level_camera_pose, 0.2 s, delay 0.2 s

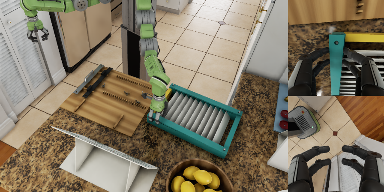R -667 939 1400, 0 100 0, -91 0 -41, 27, tips 18 -21 130, 18 22 131, -18 22 131, -18 -21 131. L 105 990 799, 4 100 -3, 51 0 86, 32, tips 18 24 146, 18 -24 146, -18 -24 146, -18 24 146. Base. Camera 1053, 2 72 69, 100 -3 0
R333735600500600500409500459027t500500500i500500500m500500500r500500500 L526748450504600497551500586032t500500500i500500500m500500500r500500500 B500500500

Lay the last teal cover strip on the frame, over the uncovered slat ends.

R333735600499600500409499459027 L526748450504600498551500586035t500501500i500499500m500499500r500501500
